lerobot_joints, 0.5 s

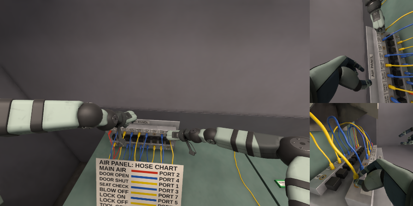R joints 106 34 53 101 7 -1 -125, 559 -39 1036, 55 12 -83, -6 99 10, 0, tips 13 30 103, 14 44 105, 5 38 53, -8 36 48. L joints 155 36 41 128 43 11 -54, 498 179 1202, 35 32 -88, -77 63 -8, 17, tips 12 -19 105, 13 -60 105, 5 -36 62, -8 -34 55. Torso joints 845. Base. Camera 143 9 1595, 81 9 -58, 11 -99 0
{"right_j1.pos": 105.8, "right_j2.pos": 34.1, "right_j3.pos": 52.7, "right_j4.pos": 100.6, "right_j5.pos": 7.1, "right_j6.pos": -1.2, "right_j7.pos": -125.0, "right_grip.pos": 0, "right_thumb_x.pos": 12.9, "right_thumb_y.pos": 30.2, "right_thumb_z.pos": 103.4, "right_index_x.pos": 14.1, "right_index_y.pos": 44.3, "right_index_z.pos": 104.9, "right_middle_x.pos": 5.4, "right_middle_y.pos": 37.8, "right_middle_z.pos": 53.3, "right_ring_x.pos": -8.3, "right_ring_y.pos": 35.7, "right_ring_z.pos": 47.9, "left_j1.pos": 154.5, "left_j2.pos": 36.4, "left_j3.pos": 40.6, "left_j4.pos": 128.3, "left_j5.pos": 43.0, "left_j6.pos": 11.2, "left_j7.pos": -54.5, "left_grip.pos": 21, "left_thumb_x.pos": 12.5, "left_thumb_y.pos": -18.7, "left_thumb_z.pos": 104.7, "left_index_x.pos": 12.5, "left_index_y.pos": -60.1, "left_index_z.pos": 105.4, "left_middle_x.pos": 5.1, "left_middle_y.pos": -36.4, "left_middle_z.pos": 62.1, "left_ring_x.pos": -8.3, "left_ring_y.pos": -33.7, "left_ring_z.pos": 55.1, "t1.pos": 844.8, "forward.pos": 0.0, "left.pos": 0.0, "turn_left.pos": 0.0}

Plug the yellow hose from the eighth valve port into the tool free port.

{"right_j1.pos": 105.6, "right_j2.pos": 33.8, "right_j3.pos": 52.7, "right_j4.pos": 99.7, "right_j5.pos": 7.0, "right_j6.pos": -1.8, "right_j7.pos": -124.9, "right_grip.pos": 0, "right_thumb_x.pos": 16.7, "right_thumb_y.pos": 59.3, "right_thumb_z.pos": 87.7, "right_index_x.pos": 19.8, "right_index_y.pos": 16.0, "right_index_z.pos": 87.0, "right_middle_x.pos": 5.4, "right_middle_y.pos": 37.8, "right_middle_z.pos": 52.3, "right_ring_x.pos": -8.2, "right_ring_y.pos": 36.7, "right_ring_z.pos": 47.2, "left_j1.pos": 154.4, "left_j2.pos": 36.4, "left_j3.pos": 40.6, "left_j4.pos": 128.2, "left_j5.pos": 42.9, "left_j6.pos": 11.2, "left_j7.pos": -54.6, "left_grip.pos": 22, "left_thumb_x.pos": 12.2, "left_thumb_y.pos": -18.5, "left_thumb_z.pos": 104.8, "left_index_x.pos": 12.5, "left_index_y.pos": -60.1, "left_index_z.pos": 105.4, "left_middle_x.pos": 5.0, "left_middle_y.pos": -36.2, "left_middle_z.pos": 62.8, "left_ring_x.pos": -8.5, "left_ring_y.pos": -33.8, "left_ring_z.pos": 54.3, "t1.pos": 844.8, "forward.pos": 0.1, "left.pos": -0.1, "turn_left.pos": 0.0}
